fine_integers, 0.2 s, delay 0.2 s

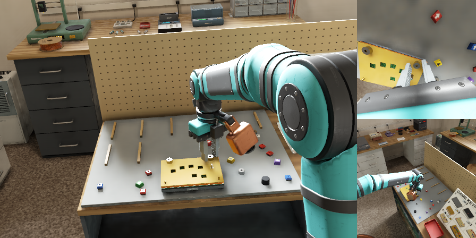R 760 -136 790, 0 0 -100, 16 -99 0, 28. Base. Camera -30 287 1412, 81 -34 -49, -42 -91 -6
76044,-13573,79041,-31282,-2455,62,2800,0,0,0

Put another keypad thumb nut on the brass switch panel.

76113,-13523,80714,-28174,-13912,-25,2900,-19,-2,-1
